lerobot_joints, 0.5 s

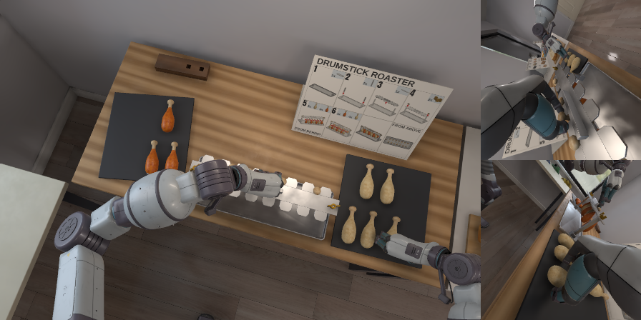R joints 41 71 -31 99 104 -60 -81, 615 -438 39, 26 -2 -97, 9 100 0, 30, tips 22 22 153, 22 92 155, 8 54 92. L joints 65 34 -44 116 58 -70 -40, 683 4 182, 52 -3 -85, -1 100 -3, 9, tips 22 -37 153, 24 -76 155, 9 -56 79. Torso joints 506. Base. Camera 418 12 1216, 27 8 -96, 28 -96 0
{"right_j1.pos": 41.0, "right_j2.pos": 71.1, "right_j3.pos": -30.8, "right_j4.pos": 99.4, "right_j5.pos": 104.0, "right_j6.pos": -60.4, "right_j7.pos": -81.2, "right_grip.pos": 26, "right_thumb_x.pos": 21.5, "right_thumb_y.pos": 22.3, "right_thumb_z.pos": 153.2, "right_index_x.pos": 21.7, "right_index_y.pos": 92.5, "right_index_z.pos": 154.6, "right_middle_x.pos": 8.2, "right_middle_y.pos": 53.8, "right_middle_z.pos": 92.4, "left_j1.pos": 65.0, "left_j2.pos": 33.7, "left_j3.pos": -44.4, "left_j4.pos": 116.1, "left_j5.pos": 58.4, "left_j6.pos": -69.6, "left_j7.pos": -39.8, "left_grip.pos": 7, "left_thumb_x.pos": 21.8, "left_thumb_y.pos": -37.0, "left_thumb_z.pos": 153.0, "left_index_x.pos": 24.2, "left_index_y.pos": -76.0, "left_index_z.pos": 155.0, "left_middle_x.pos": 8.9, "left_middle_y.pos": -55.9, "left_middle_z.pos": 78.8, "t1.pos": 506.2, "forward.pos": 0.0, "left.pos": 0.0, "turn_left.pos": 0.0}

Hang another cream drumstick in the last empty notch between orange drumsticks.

{"right_j1.pos": 40.9, "right_j2.pos": 70.9, "right_j3.pos": -30.9, "right_j4.pos": 99.3, "right_j5.pos": 103.9, "right_j6.pos": -60.2, "right_j7.pos": -81.4, "right_grip.pos": 17, "right_thumb_x.pos": 21.7, "right_thumb_y.pos": 27.9, "right_thumb_z.pos": 153.3, "right_index_x.pos": 22.9, "right_index_y.pos": 84.9, "right_index_z.pos": 154.6, "right_middle_x.pos": 8.1, "right_middle_y.pos": 54.0, "right_middle_z.pos": 92.4, "left_j1.pos": 64.3, "left_j2.pos": 34.2, "left_j3.pos": -44.5, "left_j4.pos": 117.4, "left_j5.pos": 57.9, "left_j6.pos": -69.6, "left_j7.pos": -39.0, "left_grip.pos": 9, "left_thumb_x.pos": 21.8, "left_thumb_y.pos": -36.0, "left_thumb_z.pos": 153.1, "left_index_x.pos": 24.1, "left_index_y.pos": -77.2, "left_index_z.pos": 155.0, "left_middle_x.pos": 8.9, "left_middle_y.pos": -56.2, "left_middle_z.pos": 79.5, "t1.pos": 506.3, "forward.pos": 0.0, "left.pos": 0.0, "turn_left.pos": 0.0}
